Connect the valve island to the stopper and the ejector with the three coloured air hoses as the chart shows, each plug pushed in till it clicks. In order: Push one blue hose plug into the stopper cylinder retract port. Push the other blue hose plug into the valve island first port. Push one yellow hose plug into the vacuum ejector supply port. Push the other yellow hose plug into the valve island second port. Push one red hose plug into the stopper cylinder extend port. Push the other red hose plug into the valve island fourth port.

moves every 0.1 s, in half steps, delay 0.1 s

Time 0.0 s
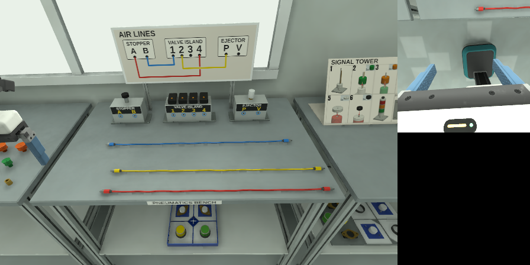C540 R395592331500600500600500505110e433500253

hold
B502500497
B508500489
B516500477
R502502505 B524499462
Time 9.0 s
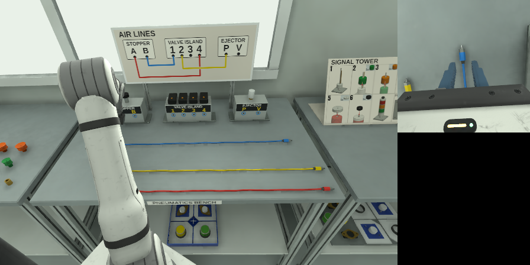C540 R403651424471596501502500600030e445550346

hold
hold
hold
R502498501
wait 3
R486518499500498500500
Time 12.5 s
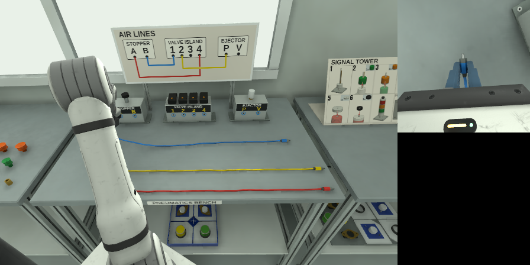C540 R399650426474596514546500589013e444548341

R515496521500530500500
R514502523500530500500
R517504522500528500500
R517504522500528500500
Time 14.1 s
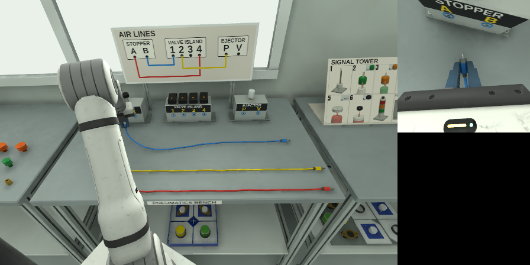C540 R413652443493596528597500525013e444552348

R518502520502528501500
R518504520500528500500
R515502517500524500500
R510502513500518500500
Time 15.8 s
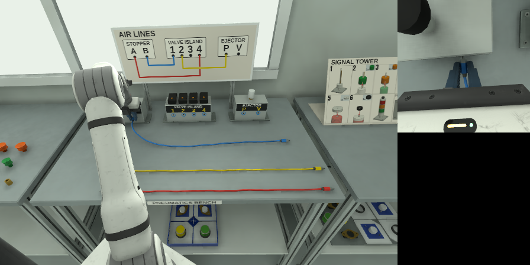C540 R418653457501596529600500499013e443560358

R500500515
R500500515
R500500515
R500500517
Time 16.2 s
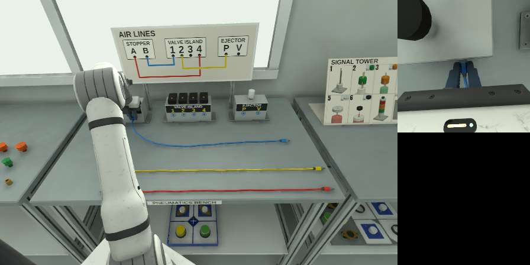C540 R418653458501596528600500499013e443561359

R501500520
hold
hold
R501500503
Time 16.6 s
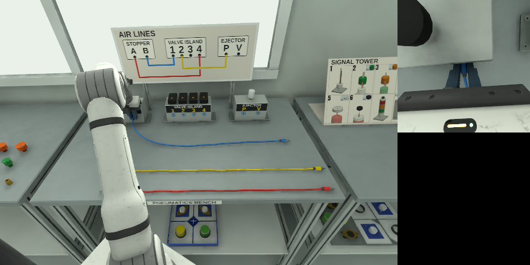C540 R418653459501596528600500499013e443561359

R500500496
hold
R500498494
hold
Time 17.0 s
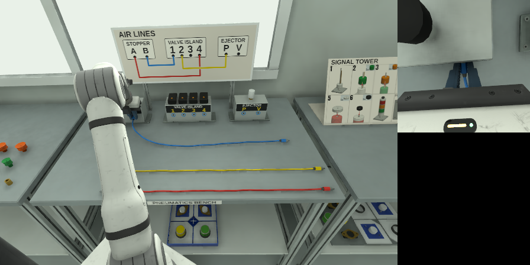C540 R418653459500595530600500499013e443560358

hold
R501498498500500500500
hold
hold
hold
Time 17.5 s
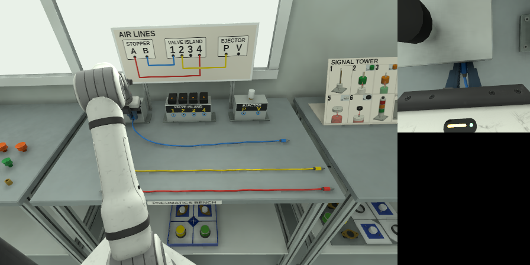C540 R418653459500595530600500499013e443560358

R501498498500500500513
hold
hold
hold
hold
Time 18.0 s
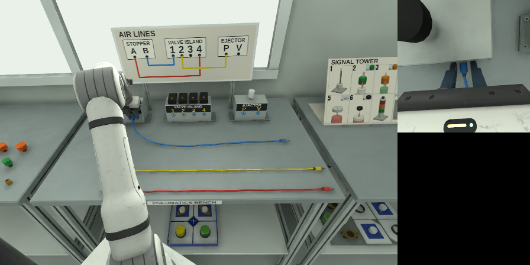C540 R418653458500595530600500499026e443560358

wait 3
R498500499
R498500499498500499500
hold
hold
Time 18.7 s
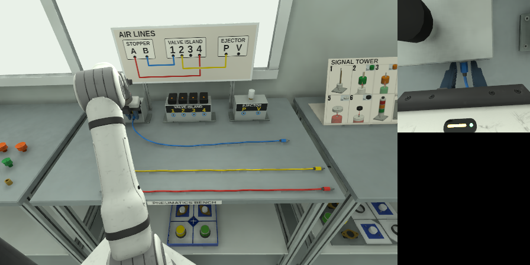C540 R418653458501596529600500499026e443561358

hold
R502478490500504500504
R510456480500510500500
R537442472502518501500
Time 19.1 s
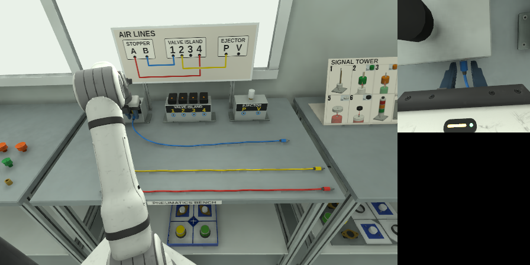C540 R419648456501596530600500496030e443558356

R570452470500524500500
R595472473500528500500
R606490478500528500500
R611502480498528499500
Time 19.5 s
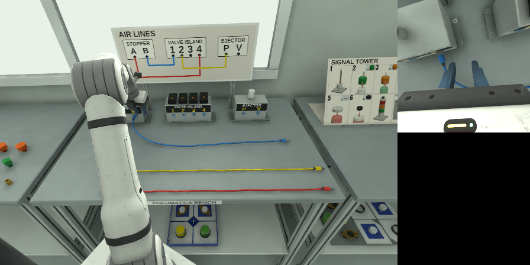C540 R436642451507595529597500477030e451551349

R613504481498528499500
R611504480500530500500
R610502479500530500500
R611502480500528500500
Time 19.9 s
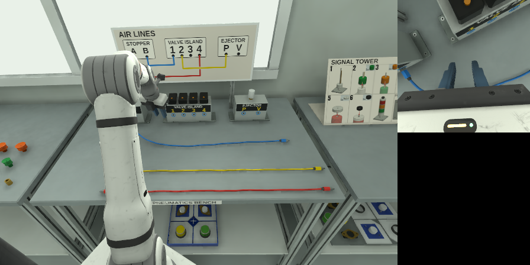C540 R460643446512596527590501457030e459548345

R611502482500528500500
R611504480498530499500
R611504480499530497500
R611504480501528498500
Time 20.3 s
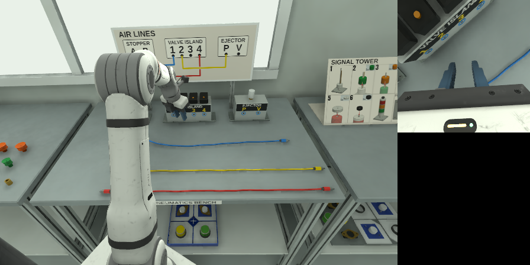C540 R483643442518596523579500439030e466547344

R610502479500528500500
R610502479500528500500
R611502480501528498500
R611502480499528497500
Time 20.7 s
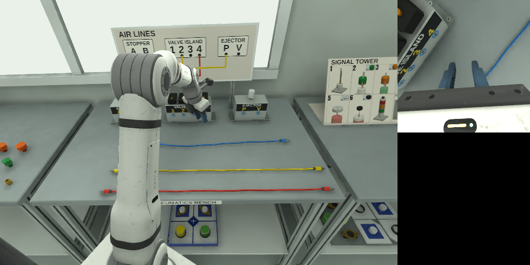C540 R506644438522596520565501424030e474548344

R610504479498530499500
R610504479500530500500
R610502479501530498500
R610502479501528498500
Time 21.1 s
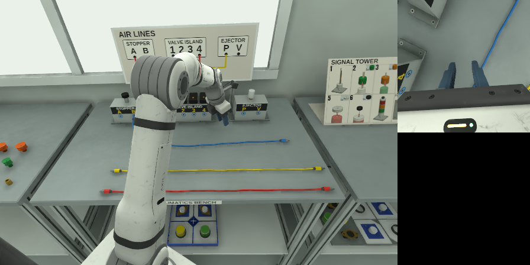C540 R530645433526596514548500412030e483551345

R610504479500528500500
R610504477500528500500
R610502479500528500500
R609504481501528498500
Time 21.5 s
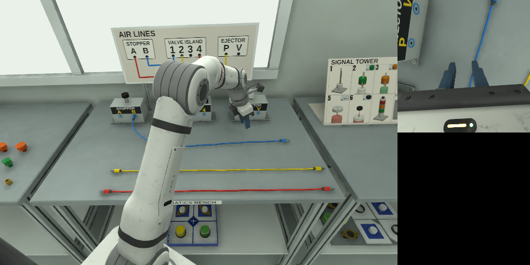C540 R553645428528596509529500404030e494555347

R607506480501528498500
R602514481498528499500
R596520480498526499500
R589530482501522498500
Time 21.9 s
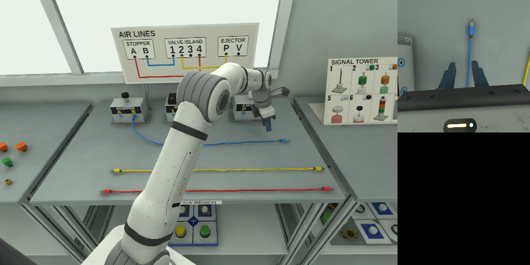C540 R574648424529596502509500400030e505564351

R580534483501520498500
R562534486501516498500
R544530492500512500500
R521516496
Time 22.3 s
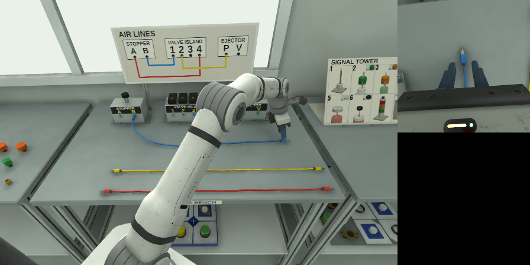C540 R588655421529596499497500400030e513572353

R507506499
hold
hold
R501518503500496500500
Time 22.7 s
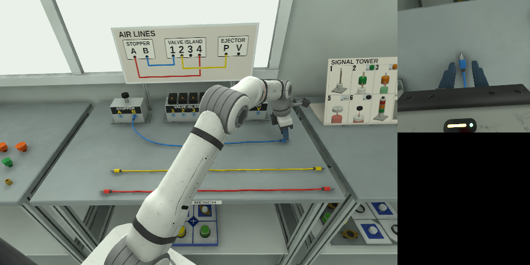C540 R589656421529596499496500400030e514572353

R502534505500494500500
R503540503
R501530503
R500516500
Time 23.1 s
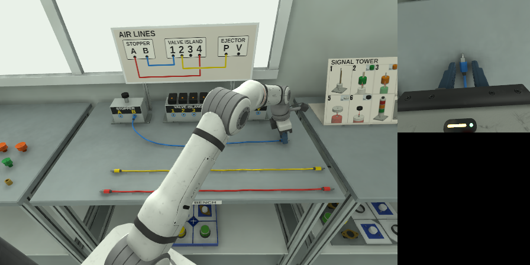C540 R589663422529596500499500400030e515575355

hold
hold
R500502500500500500491
R500500500
hold
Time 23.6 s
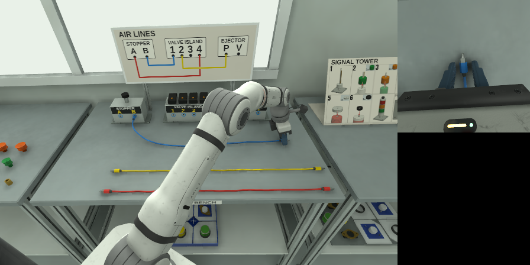C540 R589664422529596499499500400024e515575355

hold
R499500502501500498479
hold
R500500500
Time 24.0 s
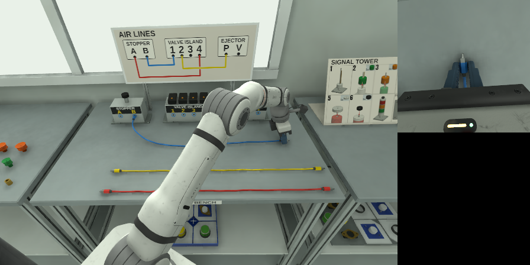C540 R589664422530595500499500400014e515575355

hold
hold
hold
R491476501500494500500
R480452503500486500500
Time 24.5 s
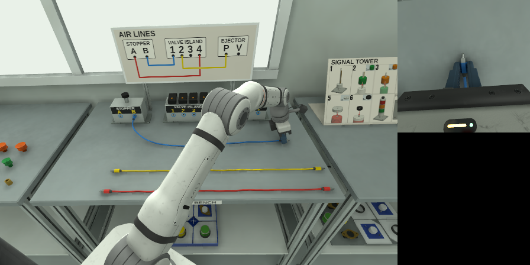C540 R589663422530595500500500400013e515574355

R457428506500478500500
R436426509499470502500
R414442511499466502500
R396466512500462500500
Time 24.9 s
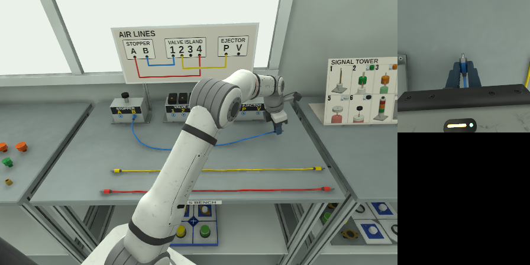C540 R576649424529596506520500402013e506563350

R386486515500462500500
R385494514500462500500
R385498514499462502500
R385498514499462502500
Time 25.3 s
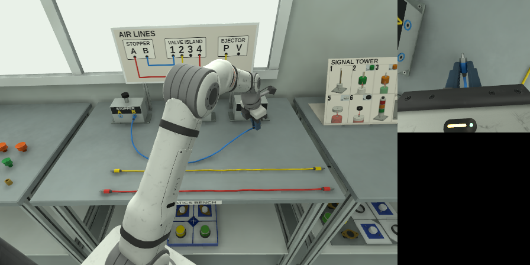C540 R552647427527595514547500412013e493554345

R384496516499462502500
R385496514500462500500
R383498513500462500500
R383498513499464502500
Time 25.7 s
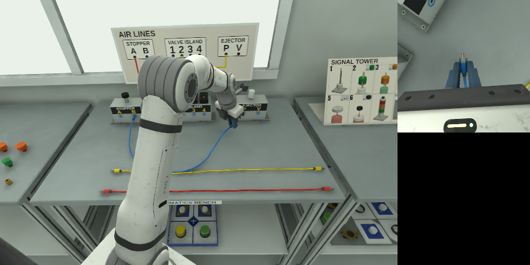C540 R528646430522595520569499428013e483548341

R382496515499464502500
R385496514499462502500
R383496513500462500500
R383498513502462501500
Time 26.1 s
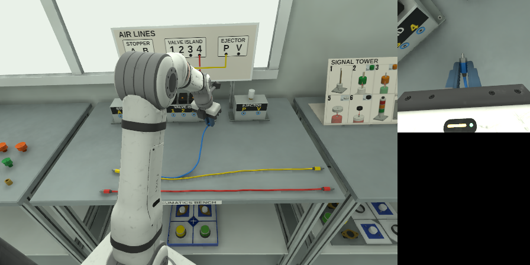C540 R503646434516596525586499449013e474545339

R383498513501462503500
R385498514499462502500
R390502521500462500500
R398508528500464500500
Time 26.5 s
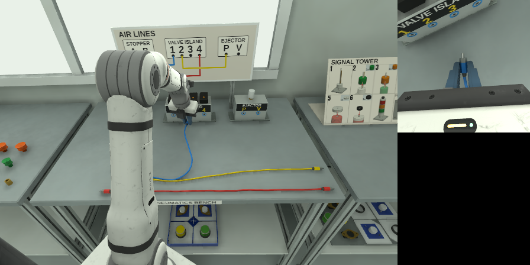C540 R479645437508595529597499475013e467544339

R418520543499466502500
R439530555499470502500
R467534556499478502500
R486528546502486501500
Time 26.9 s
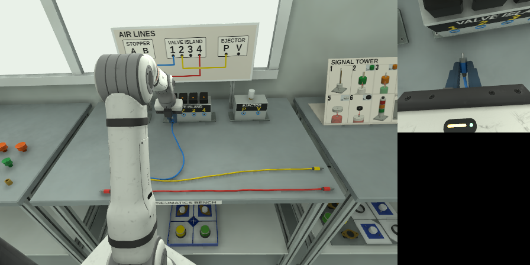C540 R466651447501596529600500496013e464550348

R499516525502492501500
R501504509
hold
hold
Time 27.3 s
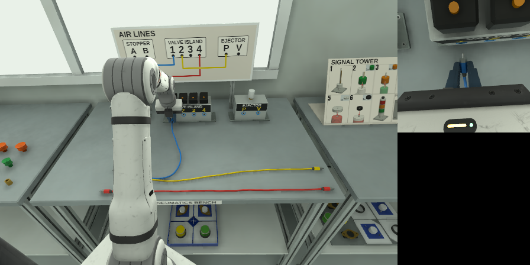C540 R465653451500596530600500499013e464552351

hold
R501498509
R500496517
R499498519
R500498515
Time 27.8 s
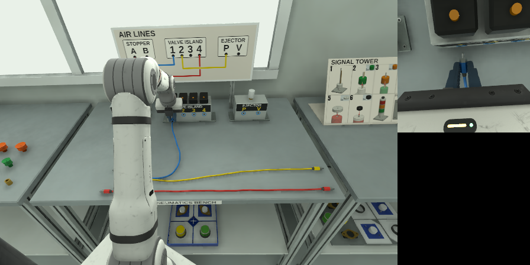C540 R465653453500596530600500499013e464554353

R500498515
R500500515
R500500515
R500498515
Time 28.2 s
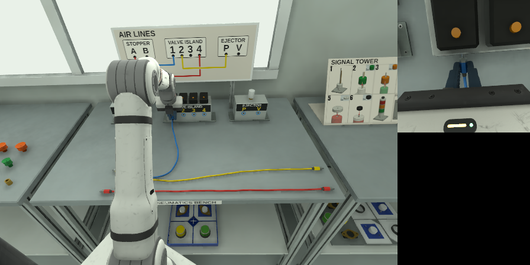C540 R465653456500596529600500499013e464555355

R500498515
R500498515
R500498515
R501498518
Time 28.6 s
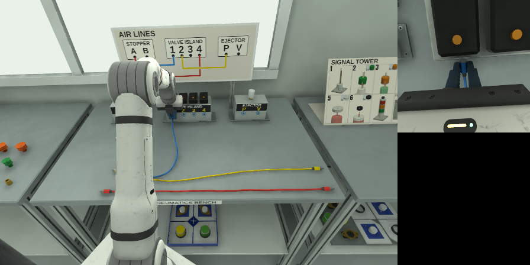C540 R465653457500596528600500499013e464556357

R501498518
R501498518
hold
hold
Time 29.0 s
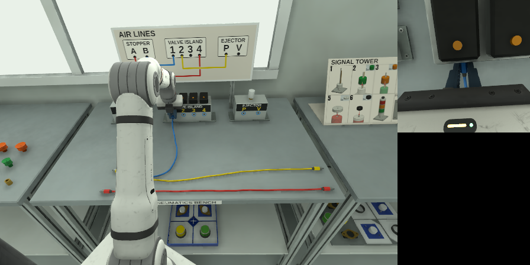C540 R465653458500596528600500499013e464557357

R500498504
R501498498
R501498496
hold
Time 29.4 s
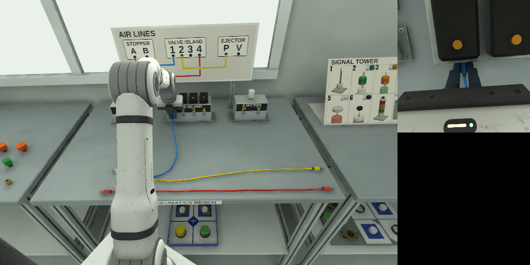C540 R465653458500596529600500499013e464556356

hold
R500498500
hold
hold
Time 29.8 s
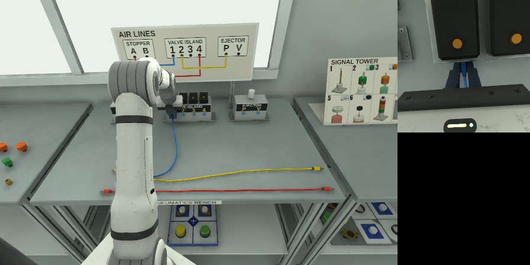C540 R465653458500596529600500499013e464556356

hold
R501498498500500500513
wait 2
R500500500
hold
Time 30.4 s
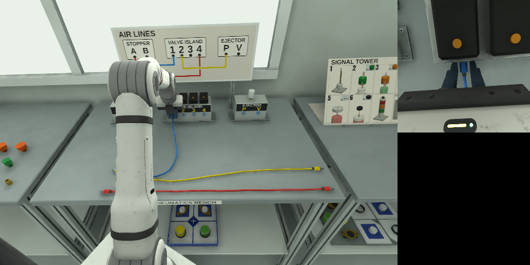C540 R466653458500596529600500499026e464556356

hold
hold
hold
R502476490500504500504
R509454478500510500500
